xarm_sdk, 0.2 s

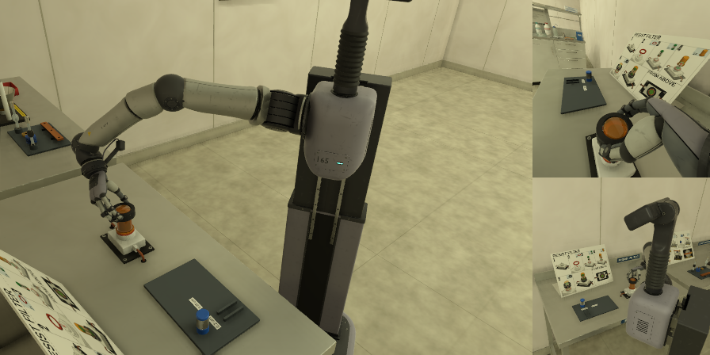R 320 -503 113, -13 63 -77, 98 19 0, 53, tips 12 8 104, 20 74 105, 5 74 105, -8 36 46. Base. Camera 1086 56 776, -83 -20 -52, -27 96 7
arm.set_servo_cartesian([320.2, -503.3, 113.4, -179.9, -39.6, 101.1])
arm.set_gripper_position(560)
arm.move_thumb(12.5, 8.1, 104.4)
arm.move_index(19.7, 73.8, 105.5)
arm.move_middle(5.4, 73.9, 105.1)
arm.move_ring(-8.2, 35.8, 46.4)
base.move(0.0, 0.0, 0.0)

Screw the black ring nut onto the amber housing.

arm.set_servo_cartesian([320.5, -503.6, 85.1, -179.8, -39.4, 101.1])
arm.set_gripper_position(403)
arm.move_thumb(13.8, 23.1, 103.6)
arm.move_index(18.9, 66.4, 105.5)
arm.move_middle(5.4, 65.3, 104.1)
arm.move_ring(-8.2, 35.4, 46.8)
base.move(0.1, 0.0, 0.0)
